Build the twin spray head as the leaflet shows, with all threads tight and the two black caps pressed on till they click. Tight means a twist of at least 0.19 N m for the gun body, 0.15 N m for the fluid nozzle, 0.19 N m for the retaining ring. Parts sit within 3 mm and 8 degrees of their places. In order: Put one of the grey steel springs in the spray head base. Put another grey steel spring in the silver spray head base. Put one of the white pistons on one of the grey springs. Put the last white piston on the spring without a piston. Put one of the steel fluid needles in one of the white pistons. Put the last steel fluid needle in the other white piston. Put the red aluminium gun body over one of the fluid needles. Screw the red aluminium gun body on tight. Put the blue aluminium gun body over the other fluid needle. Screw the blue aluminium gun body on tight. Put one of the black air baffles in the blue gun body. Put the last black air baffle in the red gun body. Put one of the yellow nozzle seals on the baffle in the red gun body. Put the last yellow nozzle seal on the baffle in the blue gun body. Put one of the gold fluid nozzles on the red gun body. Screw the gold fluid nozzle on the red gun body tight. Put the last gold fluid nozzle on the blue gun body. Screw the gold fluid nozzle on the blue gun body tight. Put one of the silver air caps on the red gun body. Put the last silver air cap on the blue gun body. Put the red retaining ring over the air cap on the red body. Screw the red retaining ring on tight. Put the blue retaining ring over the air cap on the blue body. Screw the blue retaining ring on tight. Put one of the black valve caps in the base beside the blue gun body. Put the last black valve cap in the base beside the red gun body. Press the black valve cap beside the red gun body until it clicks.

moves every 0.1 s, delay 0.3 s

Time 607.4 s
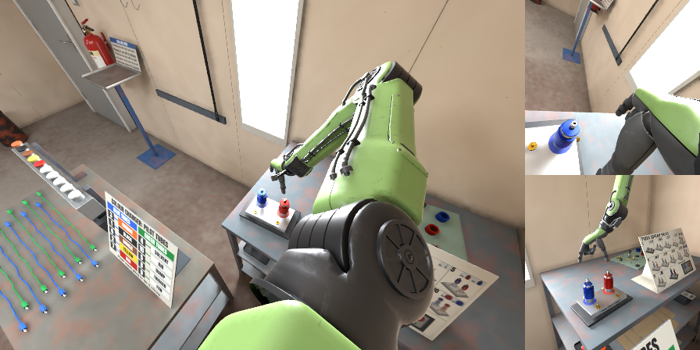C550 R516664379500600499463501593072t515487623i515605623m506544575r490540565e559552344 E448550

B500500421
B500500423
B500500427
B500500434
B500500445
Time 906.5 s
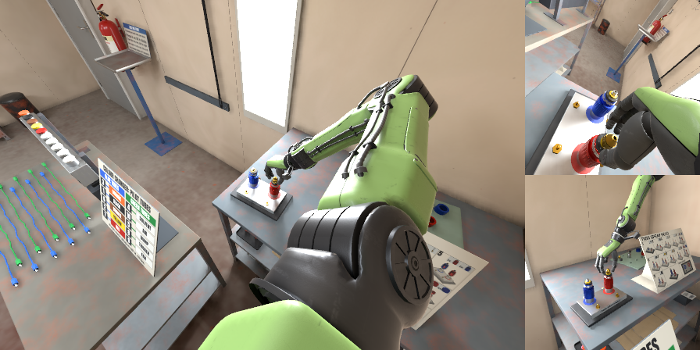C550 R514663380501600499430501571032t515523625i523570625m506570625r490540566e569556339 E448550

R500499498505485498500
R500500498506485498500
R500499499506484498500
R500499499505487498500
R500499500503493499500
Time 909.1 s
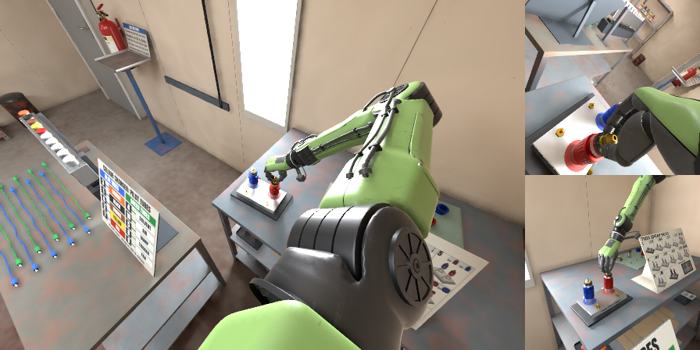C550 R514663379503599513406499533012t515532624i524558625m506559625r490540560e572559337 E448550

R500500501495516502500t502521492i498490496m500491496
R500500501495516502500r500501498
R500501501497516502500t502519494i498491497m500493497r500501499
R500501500498515501500r500501499
R500501500499515500500t503522492i498490496m499492496
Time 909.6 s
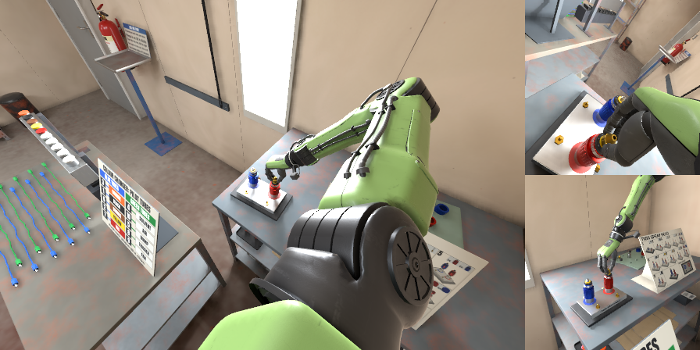C550 R514663380502600504415500552012t515532624i524558625m506559624r490542557e570557338 E448550

R500500500500516500500t503524491i498489496m499490496
R500500500500516500500t504527489i497487495m499489495
R500500500499515500500i497488495
R500500500499515500500
R500500501499516499500t502520493i498490496m500492497
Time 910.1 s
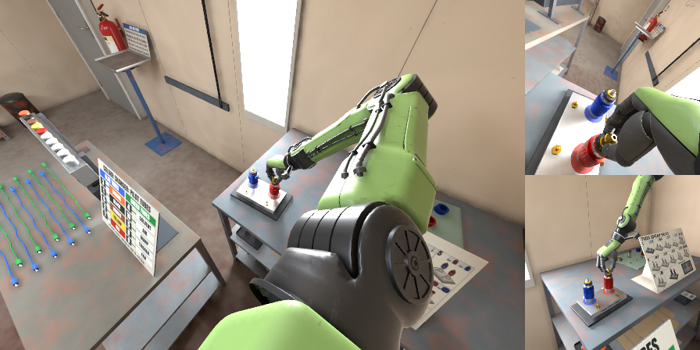C550 R514663380500600499435501576011t515531624i524558625m506559624r490543556e568556339 E448550

R499500500500516500500t502519493
R500500500501516501500t501518494i499491496m500493497
R500501500501515502500t502521493i499489496m500492497
R500501500501515504500t503524491i498488496m500490496
R500500500500510503500t502521492i498490496m500492496
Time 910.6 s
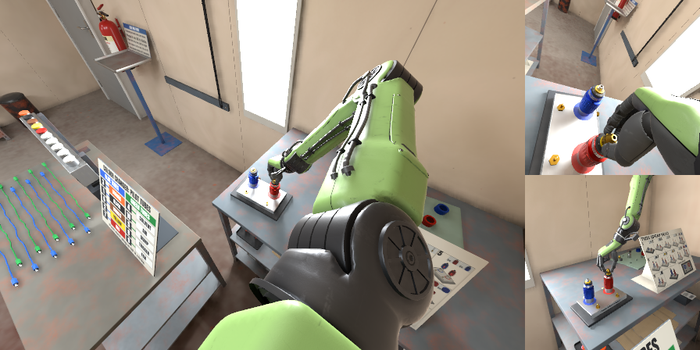C550 R514663380500600498456502590012t515532624i523558625m505559624r490543556e560552344 E448550

Rt503524491i497489496m500490496
R500500500500501500500t504527489i497488495m500489495
hold
hold
Rt503520493i498490496m500492497
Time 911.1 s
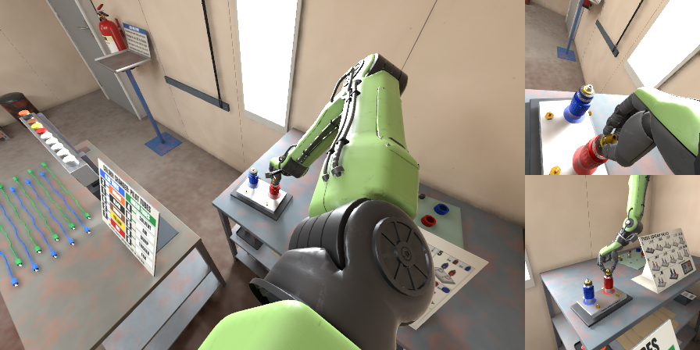C550 R514663380495600500477499597011t514532624i524558625m506559624r490543556e555550346 E448550

Rt501508498i499496499m500497499
Rt500499500i500501500m500501500
Rt500498500i500502500m500502500
Rt500498500i500503500m500503500
Rt500497500i500504500m500504500
Rt501492500i500509500m500508500r500499504
Rt501493500i500508500r500499505
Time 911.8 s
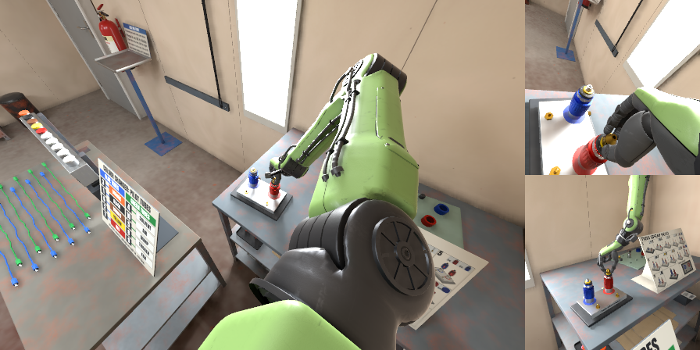C550 R514663380495600500478498597015t514530624i523560625m506561625r490543556e554550346 E448550

Rt501497500r500499505
Rm500502501r500499505
Rr500499505
R499500500500495498500r500499504
R499500500499489496500
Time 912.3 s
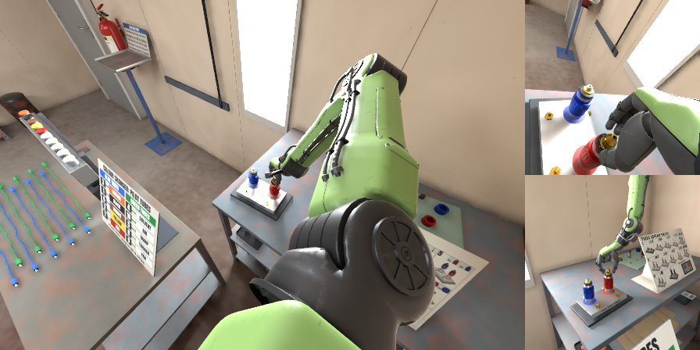C550 R514663380495600500478499598032t515522624i523569625m506569625r490542560e554550346 E448550

R499499500499485496500
R500499500499484498500
R500499500499484499500
R500500499499484501500
R500500499500485501500
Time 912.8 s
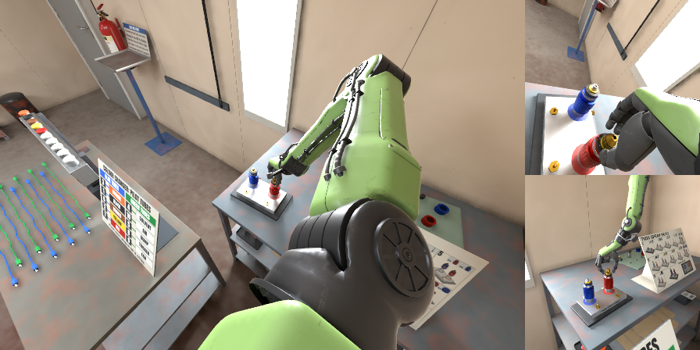C550 R514663380499600499468500595032t515523624i523570625m506570626r490540566e557550345 E448550

R500500500501485500500
R499500500501485500500
R499500500500485500500
R500500500500484500500
R500500500501484500500
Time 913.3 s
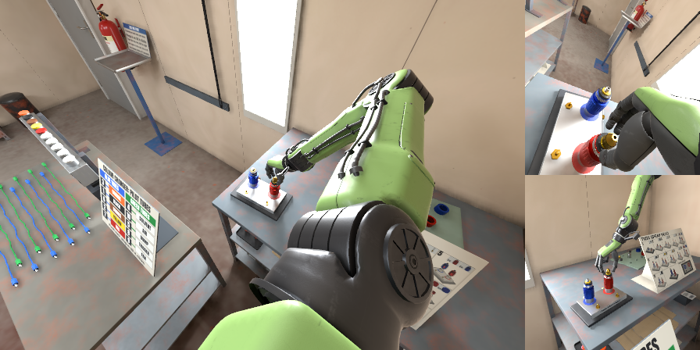C550 R514663380500600499441501580032t515523624i523570625m506570626r490540566e567555340 E448550

R500500499503485499500
R500499499504485498500
R500498499505485498500
R500499499505484498500
R500499498506485498500
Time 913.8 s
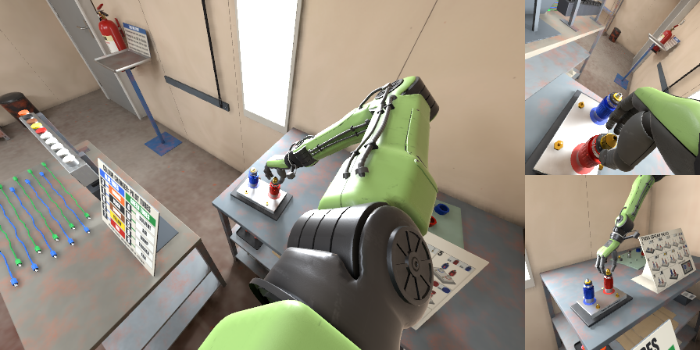C550 R514663380501600500422501563032t515523624i523570625m506570626r490540566e570557338 E448550

R500500498506485498500
R500500498504490499500
hold
hold
R500499500500500500500t500502501i500497500m500497500
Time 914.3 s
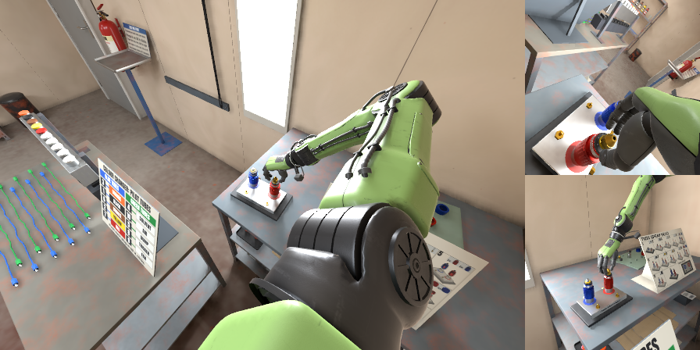C550 R514663379503599511407499537032t515523624i523570625m506570626r490540566e571558337 E448550

Rt500504501i500495500m500495500
Rt500505500i500495500m500494500
Rt500506500i500495500m500494500
Rt500506500i500495500m500494500
R499500500i500495500m500494500
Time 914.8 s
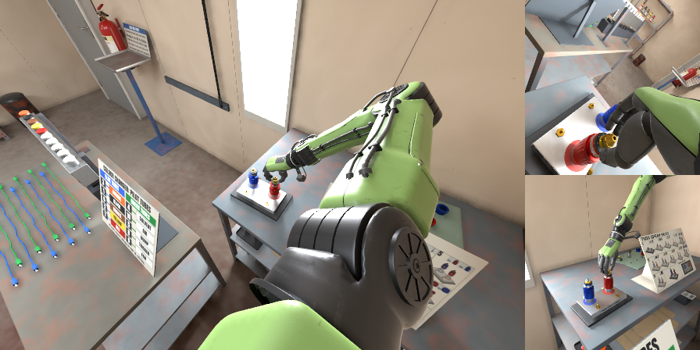C550 R514663379503599513406499533025t515526625i523566625m506566626r490540566e572559337 E448550

Rt500500499i500495500m500494500
Rt500500499i500494500m500500499
Rt500506498i500498499m500497498
Rt501518495i499495497m500492496r500500498
Rt502525492i498492496m500489495r500500497
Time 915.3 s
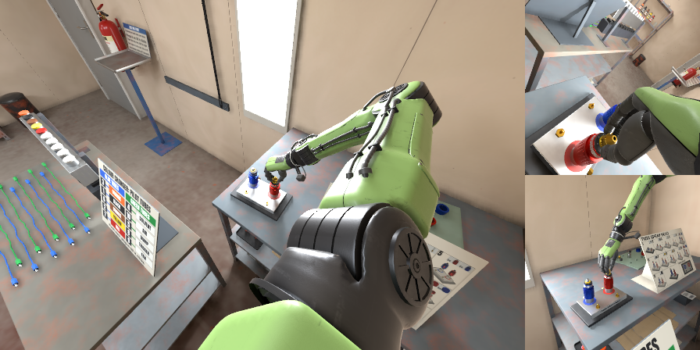C550 R514662379503599513406499533016t515529625i524560626m506560627r490540566e571558337 E448550

Rt502523493
Ri498491497r500500497
Rt501521493r500500497
hold
R500500500498505500500r500501497
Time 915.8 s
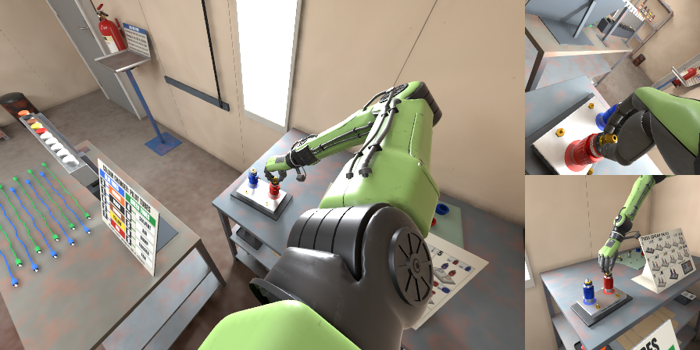C550 R514663379503599513406499533012t516532624i523559625m507559625r490540563e571559337 E448550

R499500501496511501500
R499500501494514502500
R500500501494515503500t502523492i499491497m499489495r500501498
R500500501494516502500t504524492i499490497m499488495r500501498
R500501501495516502500t504524491r500501498
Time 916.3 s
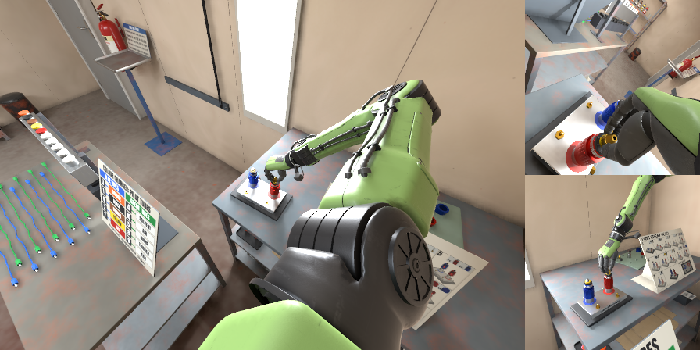C550 R514663379503600509409499542012t515531624i523558625m507559625r490541558e571558338 E448550

R500501501497516501500t504526490i498490496m499487494r500501499
R500501501498515501500t505529488i497489495m499486493
R500501500499515500500m499485493
R499500500500516500500t506529488
R500500500499516500500m498485493
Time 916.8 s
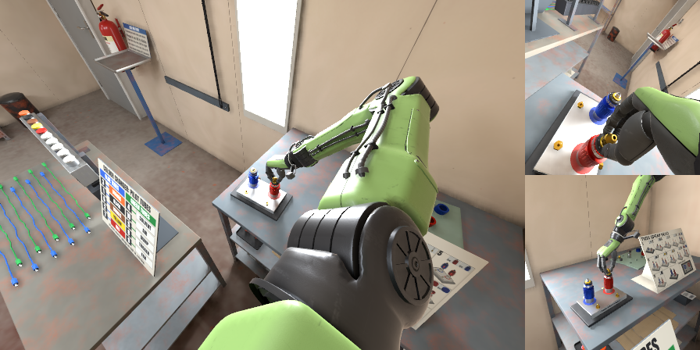C550 R514663380501600500425501566011t514532624i524557625m507559625r490543556e570557339 E448550

R500500500499515500500
R500500500499515500500
R500500500500516499500
R500501500500516500500t505526490i498489496m500487494
R500501500501516501500t504520493i498491497m500489495
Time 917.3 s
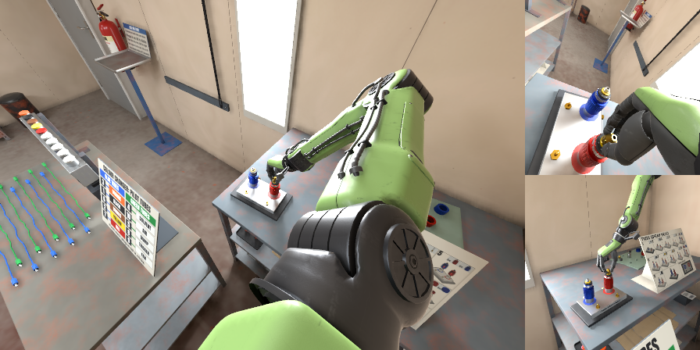C550 R514663380500600499446501584011t514532624i524558625m506559625r490543556e566555341 E448550

R500501500501515502500t505522492
R500501500501515504500t505525491i498489496m499487494
R500501500500510503500t505527489i498487495m499486494
R500501500500504502500t505529488m499486493
hold
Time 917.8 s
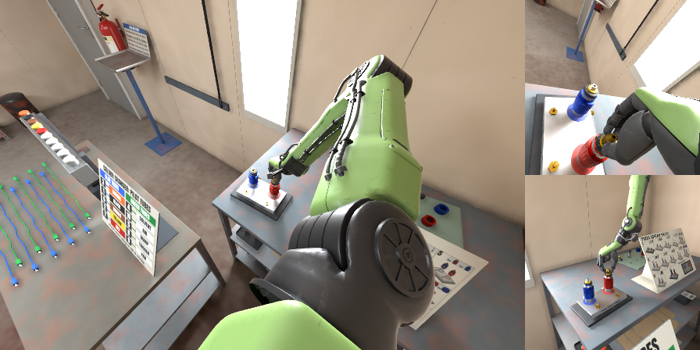C550 R514663380498600500471499596012t515532624i524559625m506559625r490543556e557550345 E448550

hold
Rt503518494i498492497m499491496
Rt500503499i500499499m500498499
Rt500499500i500501500m500501500
Rt500498500i500502500m500503500
Rt500497500i500504500m500504500
R500500500500500500500t500495500i500507500m500507500r500499501
Rt500492500i499509500m500509500r500499505
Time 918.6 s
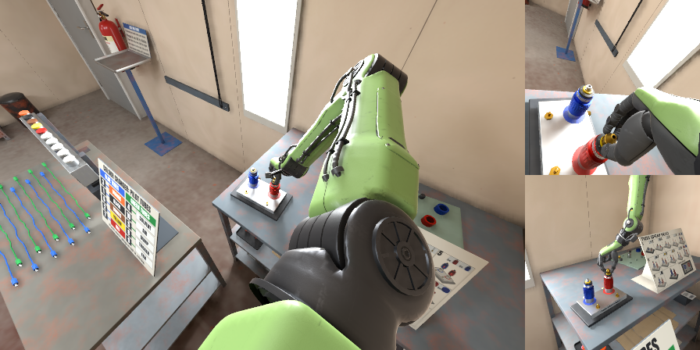C550 R514663380495600500478499598014t515530624i525559625m506560625r490543556e555550346 E448550

Rt500495500m500506500r500497506
Rt500498500r500498507
Rr500499505
R499500500500498499500
R499500500500492497500r500500502
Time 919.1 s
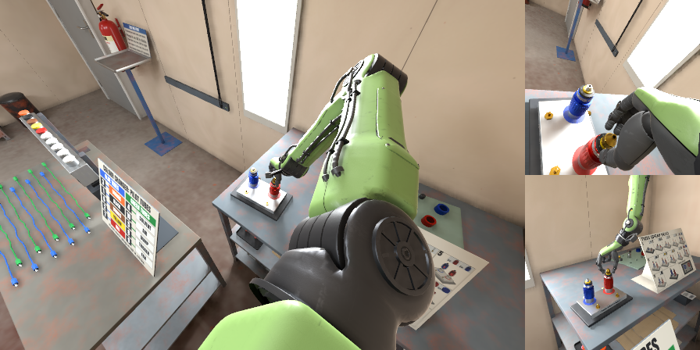C550 R514663380495600500478499598031t515523624i524569625m506570625r490541560e555550346 E448550

R499499500499487496500
R499499500499484497500
R500499500499484498500
R500499500499484500500
R500500499500484501500
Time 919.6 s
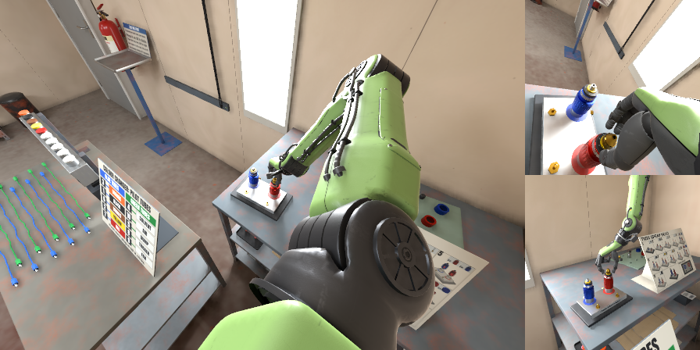C550 R514663380499600499468500595032t515523624i524570625m506570625r490540566e557550345 E448550

R500500499501485500500
R500500499501485500500
R499500500500485500500
R499500500500485500500
R499499500501484500500
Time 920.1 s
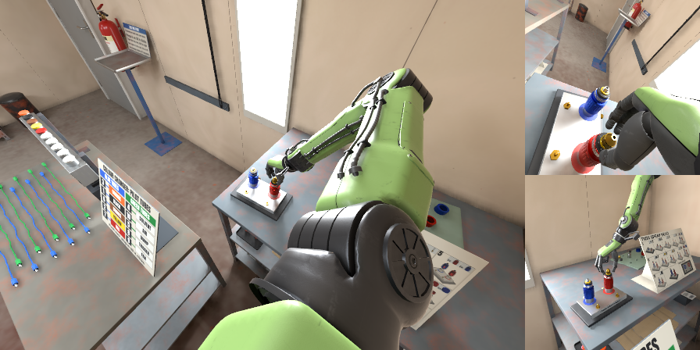C550 R514663380500600499443501582032t515523624i524570625m506570625r490540566e566555340 E448550

R500499499502484500500
R500499499503485499500
R500499499504485498500
R500499499505485498500
R500500499505484498500
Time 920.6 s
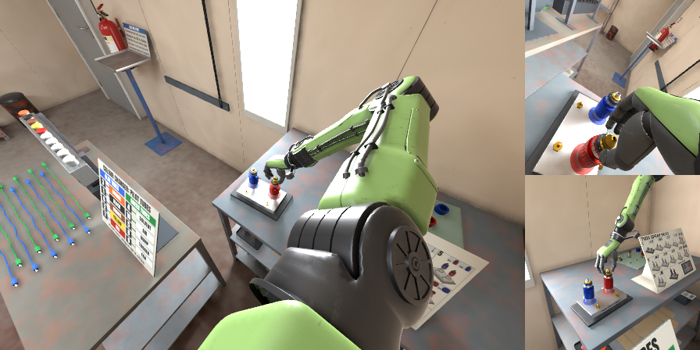C550 R514663380501600500422500563032t515523624i524570625m506570625r490540566e570557338 E448550

R500500498506484498500
R500500498505487498500
R500499499503493499500
R500499500
hold
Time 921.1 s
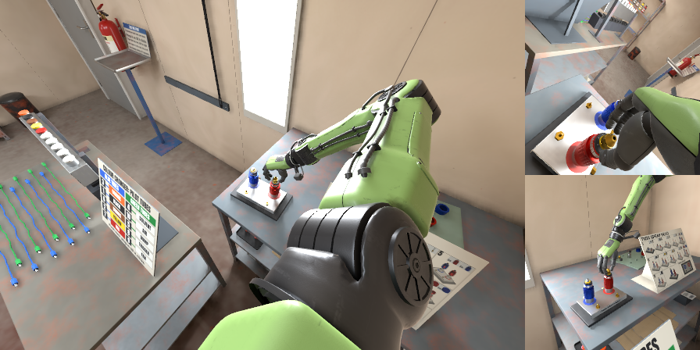C550 R514662380503599510408499539032t515523624i524570625m506570625r490540566e571558337 E448550

hold
Rt500506500i500496500m500495500
hold
Rt500505500i500496500m500495500
Rt500505500i500496500m500495500
Rt500504500i500496500m500495500
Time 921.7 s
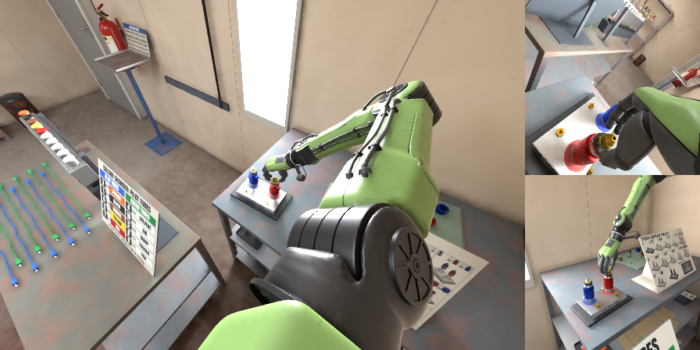C550 R514663379503599513406499533030t515524625i524569625m506569625r490540566e571558337 E448550

Rt500500499i500496500m500495500
Rt500499499i500496500m500495500
Rt500499500i500496500m500498500
Ri500496500m500500499
hold
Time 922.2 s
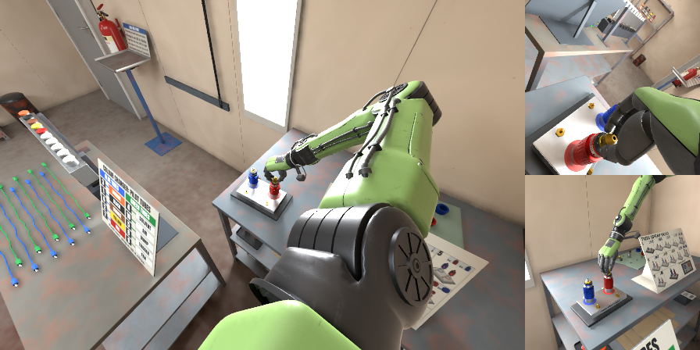C550 R514663379503599513406499533017t515530625i524562625m506561625r490540566e571558337 E448550

R500500500499503500500t501509498i499497499m500495498r500500499
R500500500497508501500t502518494i498493497m500490497r500500497
R500500501495513502500
R500500501494515502500t502519494i498492497m499490496r500500497
R500500501494516502500t502518494r500500497
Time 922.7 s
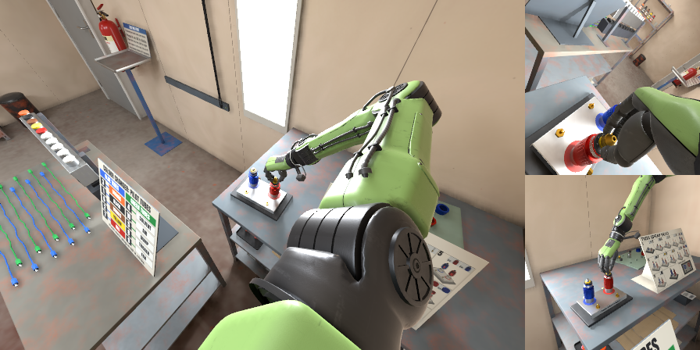C550 R514662379503599512406499534015t515529625i524559625m506559625r490540566e571558337 E448550

R500501501495516502500
R500501500496515502500r500500497
R500501500497515501500t502519494i499491497
R500501500498516501500t502522492i499490496m500489495r500501497
R500501500499516500500t502525490i498489495m500488494
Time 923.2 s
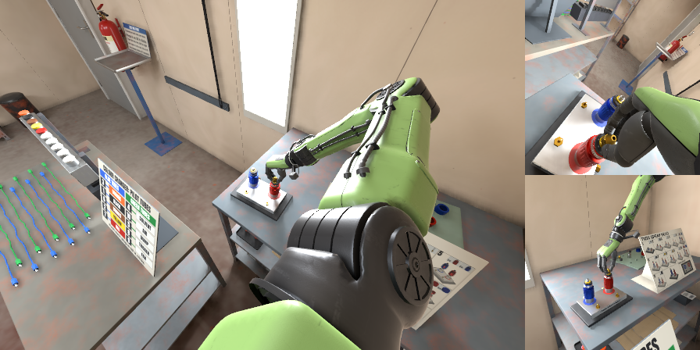C550 R514663380502600502418500557012t515531624i523558625m506557625r490540561e570557338 E448550

R500500499500515500500t503526490r500501498
R500500499499515500500r500501498
R500500499499516500500i498489496m499487494r500501499
R500500499499516500500
R499500499500515500500t503523492i498490497m499488495r500501499
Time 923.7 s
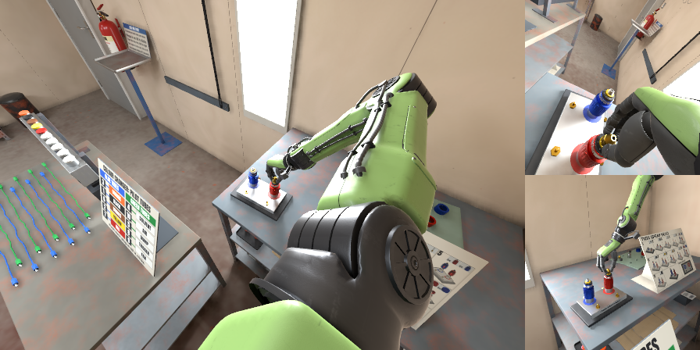C550 R514663380500600499437501577011t514531624i524557624m506558625r490541557e568556340 E448550

R499500499501515500500t503525490i497489496m500487493
R500500500501516501500t504525490
R500501500501516503500
R500501499500513504500
R500501499500507503500
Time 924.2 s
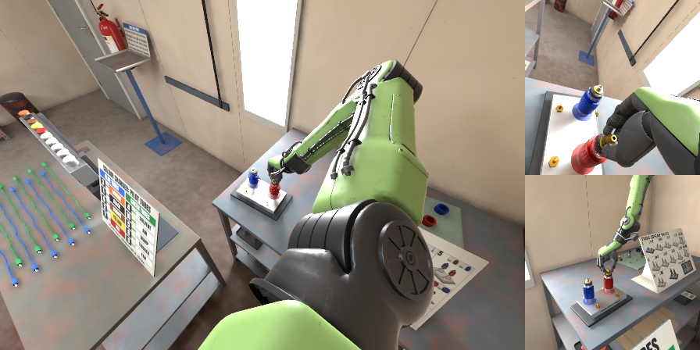C550 R514663380500600499461501592011t514531624i524557625m506558625r490543555e560551344 E448550

hold
hold
Rt504516495i499493497m499491496
Rt501503500i500499500m500498500
Rt500499500i500501500m500501500
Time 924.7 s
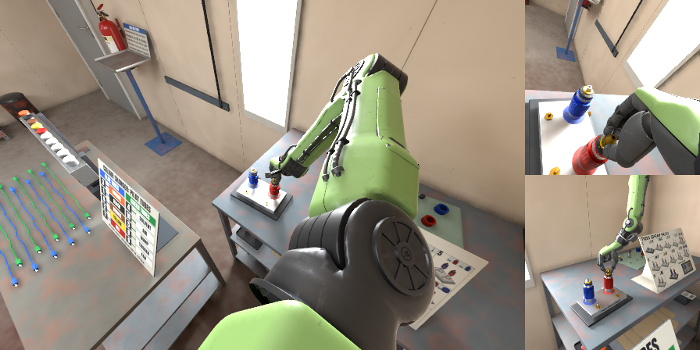C550 R514663380495600500478498597012t512531624i523557625m507559624r490543555e555550346 E448550

Rt500498500i500503500m500502500
Rt500497500i500504500m500503500
R500500500500500500500t501494500i500508500m500507500r500499502
Rt502493500i500509500m500510500r500499505
Rt502496500i500507500m499507500r500498508
Rr500498506
Rt501501500r500499505
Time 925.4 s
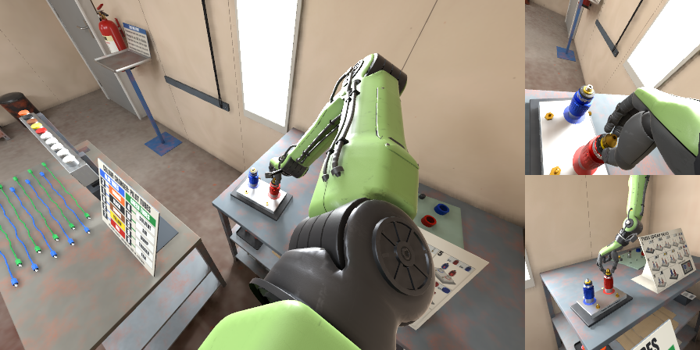C550 R514663380495600500478499598025t513525624i524565625m507565625r490542556e555550346 E448550

R500500500500498499500
R499500500500492497500r500500502
R499499500499487496500
R499499500499484497500r500500501
R500499500499484498500
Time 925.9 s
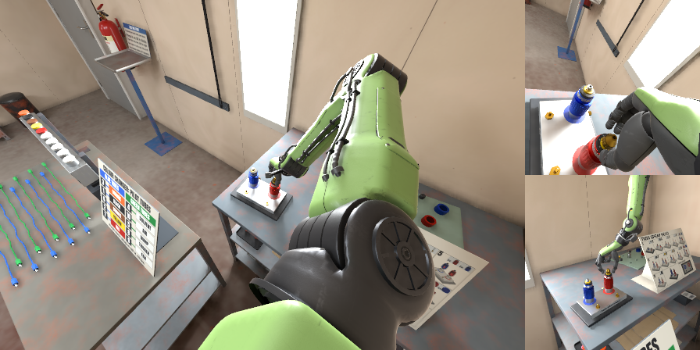C550 R514663380496600500476499597032t515523624i524570625m506570625r490540565e555550346 E448550

R501500500499484500500
R500500500500484501500
R500500500501485500500
R500500499501485500500
R500501499500485500500
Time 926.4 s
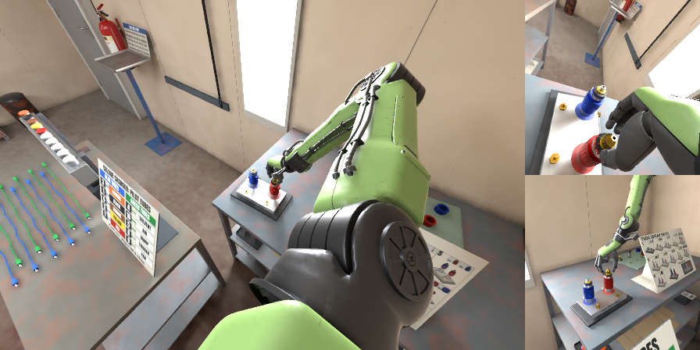C550 R514663380500600498450502586031t515523624i524570625m506570625r490540566e562552342 E448550

R499501499500484500500
R499500500501484500500
R500499500502485500500
R500499499503485499500
R500499499504485498500
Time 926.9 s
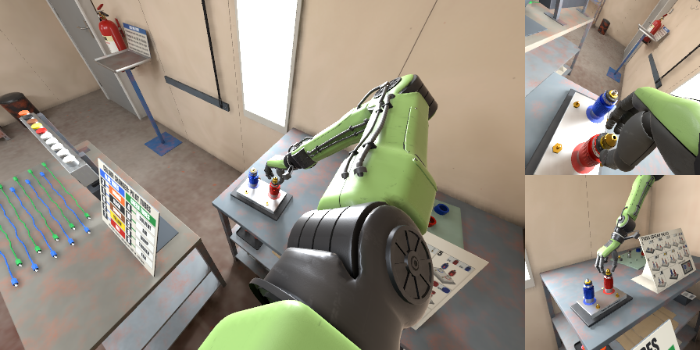C550 R514663380501600499428501569031t515523624i524570625m506570625r490540566e569556339 E448550

R499499499505485498500
R499499499506485498500
R500499498506484498500
R500500498505487498500
R500500499503493499500
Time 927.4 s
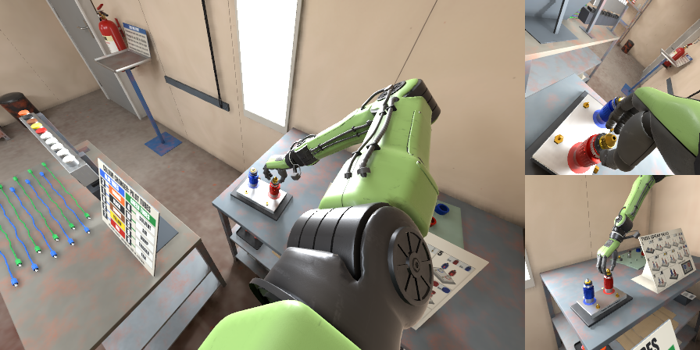C550 R514663380502600505413499549031t515523624i524570625m506570625r490540566e570558338 E448550

hold
hold
R500499500t500501500i500498500m500498500
Rt500504500i500496500m500496500
Ri500496500m500496500
Rt500503500i500496500m500496500
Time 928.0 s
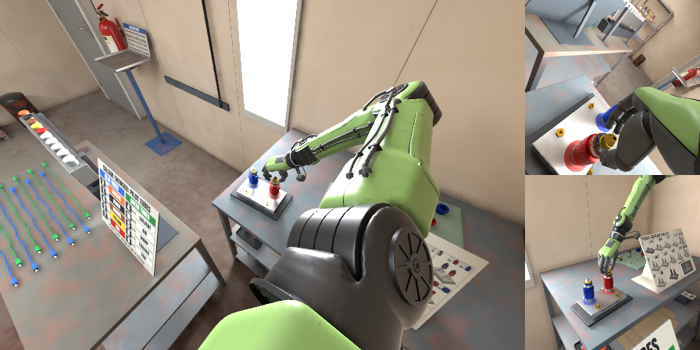C550 R514663379503599513406499533031t515523624i524570625m506570625r490540566e571558337 E448550

Rt500503500i500496500m500496500
Ri500496500m500496500
Rt500503500i500496500m500496500
Rt500503500i500496500m500496500
Rt500499500i500496500m500496500
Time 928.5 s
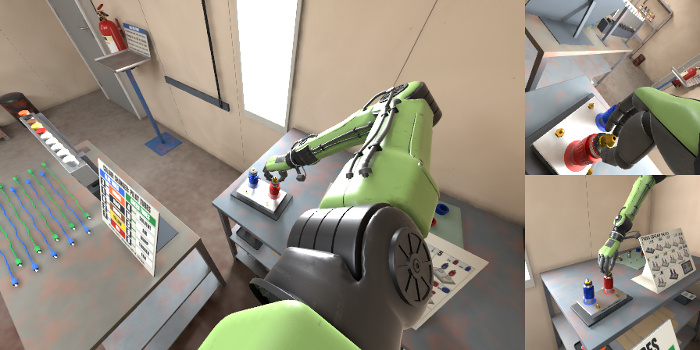C550 R514663379503599513406499533021t515528624i524564625m506565625r490540566e571559337 E448550

Ri500495500m500495500
Rt501511497i499495498m500495498r500500499
Rt503527491i497489495m499489494r500500497
Rt505539482i496483492m499483490
Rt505538481i497482491r500500497
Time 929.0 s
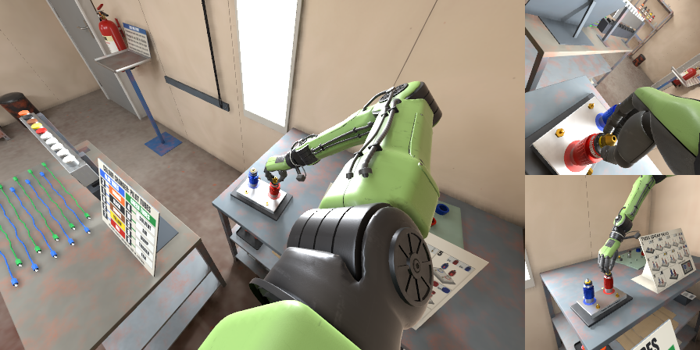C550 R514662379503599513406499533016t515528624i524559626m506560626r490540566e571558337 E448550

Rt504538481i497480491m498482490r500500497
R499500498498505500500
R499500499495511501500i495482492m496481490r500500497
R499500502494514502500
R500500502494515502500t508537481r500501497
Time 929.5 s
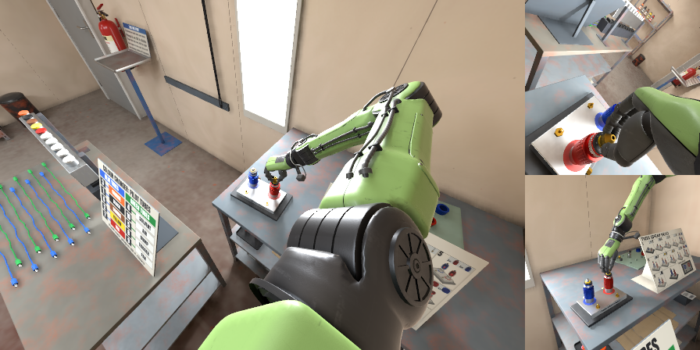C550 R514663379503599513406499533011t515532624i525557624m509559625r490540562e571559337 E448550

R500501499494516502500
R500501499495516502500
R500502499496515502500m495481489r500501498
R500502499497515501500
R501501500498516500500t512539480r500501499
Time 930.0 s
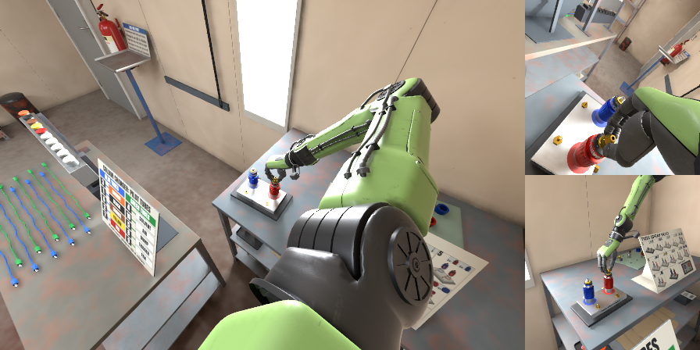C550 R514663380502600503416500555012t512531624i523558625m510559625r490541558e570557338 E448550

R501501501499516500500
R501501501499516500500
R502501501499516500500
R501500501499516499500t514539481r500501500
R501501501500516499500
